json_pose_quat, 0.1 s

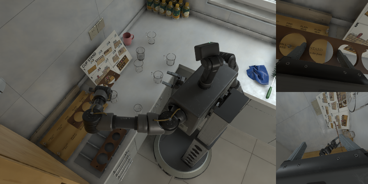R 343 -82 196, 90 39 20, 12 21 -97, 110. L 632 354 149, 63 12 -77, 19 -98 0, 101. Base. Camera -122 611 1468, 37 -33 -87, -72 -69 -5
{"right": {"position": [0.343, -0.082, 0.196], "rotation": [0.675, -0.502, 0.387, -0.378], "gripper": 0.110}, "left": {"position": [0.632, 0.354, 0.149], "rotation": [0.033, -0.936, -0.089, -0.340], "gripper": 0.101}, "base": [0.000, 0.000, 0.000]}

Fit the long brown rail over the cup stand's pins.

{"right": {"position": [0.343, -0.083, 0.196]}, "left": {"position": [0.633, 0.357, 0.151], "rotation": [0.034, -0.935, -0.089, -0.340], "gripper": 0.091}}
